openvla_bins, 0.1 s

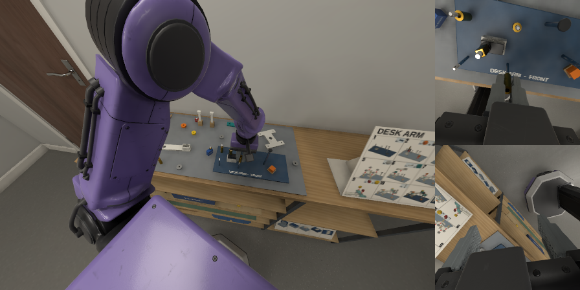R 468 178 259, 0 62 78, -64 60 -48, 94. L 97 52 604, 0 62 78, 99 13 -11, 13. Base. Head 34 52. Camera 614, 0 -62 -78

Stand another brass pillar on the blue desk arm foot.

128 128 128 128 128 128 255 128 129 129 128 128 128 0 128 128 128 128 128
